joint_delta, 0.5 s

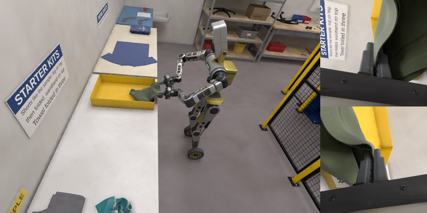R joints 62 30 -99 107 -20 -70 13, 534 -51 974, 95 16 -27, 27 0 96, 3. L joints 59 21 -109 95 -32 -86 24, 533 66 944, 100 4 -7, -7 0 -100, 4. Torso joints 486. Base. Camera 645 1373 2010, -8 -72 -68, -99 2 11

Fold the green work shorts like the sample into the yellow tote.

R518501504570524428472499 L507511507552504472471501 B500500500
